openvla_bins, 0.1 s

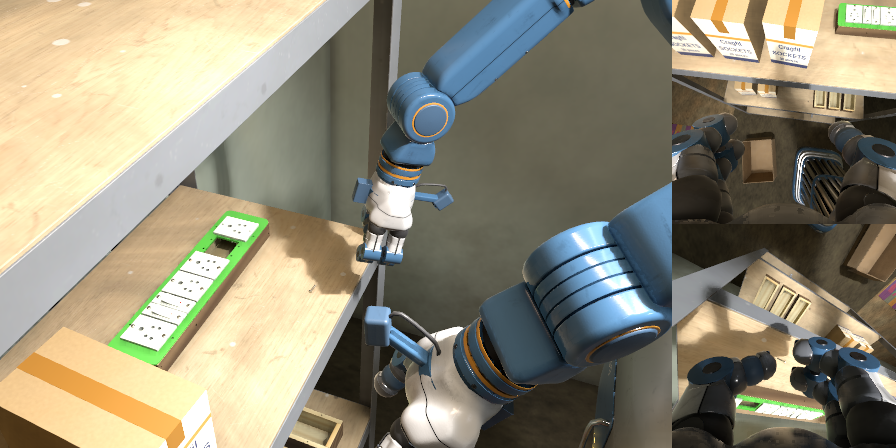R 53 30 941, -24 81 53, 10 57 -82, 12, tips 0 -18 107, 15 17 108, -15 17 108. L 40 171 542, -56 58 59, 20 -60 78, 84, tips 0 54 116, 15 -53 117, -15 -52 117. Camera 674, 0 -79 -61

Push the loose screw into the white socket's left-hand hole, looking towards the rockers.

113 134 129 130 128 116 28 128 127 129 128 129 129 128 129 129 128 128 128 128 128 128 188 128 128 128 128 128 128 128 128 128
